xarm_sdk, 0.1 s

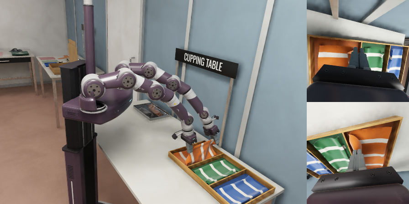R 526 121 114, 17 11 -98, -72 70 -5, 2. L 679 288 115, 48 8 -87, 64 -71 29, 6. Base. Camera 603 -1120 885, -24 90 -36, 96 27 6
right.set_servo_cartesian([526.2, 121.4, 113.8, -177.1, 11.6, -133.6])
right.set_gripper_position(14)
left.set_servo_cartesian([678.6, 287.6, 115.1, 161.6, -22.9, 49.7])
left.set_gripper_position(51)
base.move(0.0, 0.0, 0.0)

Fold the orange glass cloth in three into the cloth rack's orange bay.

right.set_servo_cartesian([518.1, 128.8, 104.6, -177.8, 11.4, -133.8])
right.set_gripper_position(0)
left.set_servo_cartesian([669.7, 296.0, 105.6, 162.4, -22.6, 49.4])
left.set_gripper_position(18)
base.move(-0.1, 0.0, 0.0)
